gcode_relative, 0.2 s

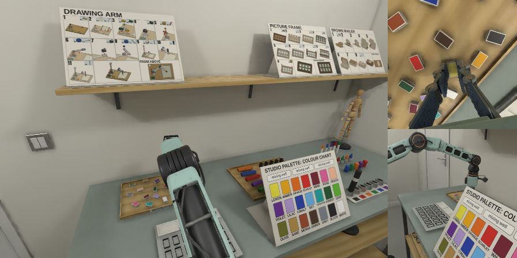R 697 -24 31, 1 0 -100, -65 -76 -1, 18. Base. Camera 8 105 667, 87 -30 -39, -33 -95 0

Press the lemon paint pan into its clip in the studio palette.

G91 G1 X-0.7 Y-0.7 Z6.7 A0.0 B0.0 C0.0 S8.4
